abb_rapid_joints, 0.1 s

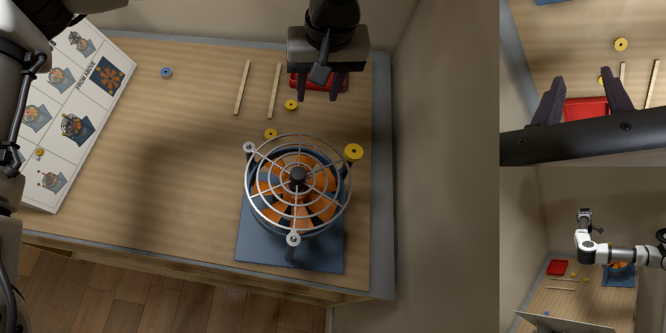R joints -10 97 89 101 83 89 89, 624 -337 178, 0 0 -100, 1 100 0, 44. Torso joints 675. Base. Camera 274 -255 605, 44 7 -90, 2 -100 -6
MoveAbsJ [-9.5,97.4,89.3,100.9,82.7,89.2,89.4], vmax, fine, tool0;
g_MoveTo 44.0;
Set_torso [674.7];
Set_base [0.0,0.0,0.0];

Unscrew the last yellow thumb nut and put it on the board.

MoveAbsJ [-6.8,98.1,86.5,104.5,81.3,91.2,108.7], vmax, fine, tool0;
Set_base [0.1,0.0,0.0];
